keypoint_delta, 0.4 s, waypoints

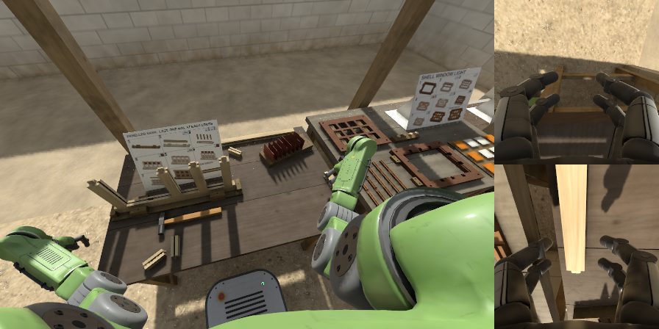R 444 728 456, 7 100 6, -97 8 -23, 65, tips 18 -41 147, 18 40 147, -18 40 147, -18 -47 147. L -677 782 135, -13 99 6, -25 -9 97, 50, tips 18 33 147, 18 -33 146, -18 -33 146, -18 33 147. Base. Head -14 53. Camera 1539, 0 80 61, 100 0 0

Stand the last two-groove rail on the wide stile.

R485498494529510495431492473t500475500i500528499m500528500r500473498 L501500500499500500499500500t500500500i500500500m500500500r500500500 B500500500
